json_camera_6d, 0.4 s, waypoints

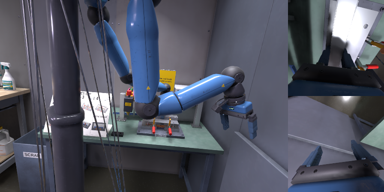R 378 136 591, 28 92 27, -46 -12 88, 94. L 142 157 1156, -8 97 25, -4 24 -97, 38. Base. Camera 528, 8 -97 -25
{"right": {"position": [0.378, 0.136, 0.591], "rotation": [-0.841, 0.369, -0.395, -0.464, -0.118, 0.878], "gripper": 0.094}, "left": {"position": [0.142, 0.157, 1.156], "rotation": [0.996, 0.092, -0.019, -0.041, 0.242, -0.969], "gripper": 0.038}, "base": [0.000, 0.000, 0.000]}

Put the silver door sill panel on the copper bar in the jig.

{"right": {"position": [0.378, 0.136, 0.591], "rotation": [-0.841, 0.370, -0.395, -0.464, -0.118, 0.878], "gripper": 0.094}, "left": {"position": [0.141, 0.158, 1.155], "rotation": [0.996, 0.091, -0.020, -0.042, 0.240, -0.970], "gripper": 0.001}, "base": [0.000, 0.000, 0.000]}
